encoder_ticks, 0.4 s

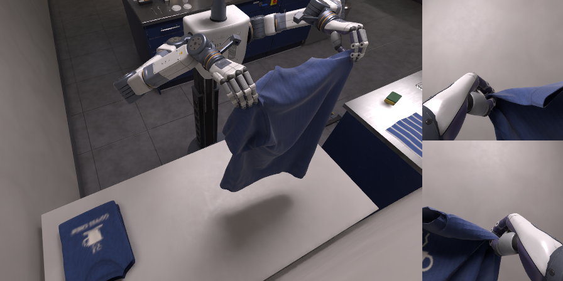R joints 100 54 -63 107 42 -63 62, 646 -225 747, 75 18 -64, 66 -9 75, 0, tips 16 51 119, 20 60 125, 3 57 125, -12 53 122, -27 55 109. L joints 119 42 -85 104 41 -66 78, 647 131 763, 75 -16 -64, -66 -8 -75, 0, tips 14 -49 120, 19 -59 126, 4 -59 125, -12 -52 122, -28 -55 109. Torso joints 870. Base. Camera 997 -526 1183, -52 27 -81, 46 89 0
3189,2660,1335,3263,2526,1336,2755,0,16,51,119,20,60,125,3,57,125,-12,53,122,-27,55,109,3403,2529,1085,3232,2511,1300,2936,0,14,-49,120,19,-59,126,4,-59,125,-12,-52,122,-28,-55,109,870,0,0,2048

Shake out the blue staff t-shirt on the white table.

3207,2644,1339,3239,2538,1329,2722,0,19,72,106,20,39,116,4,48,121,-12,53,122,-27,55,109,3401,2538,1086,3234,2515,1312,2925,0,19,-71,107,19,-37,116,5,-50,121,-12,-53,122,-27,-55,109,870,0,0,2048
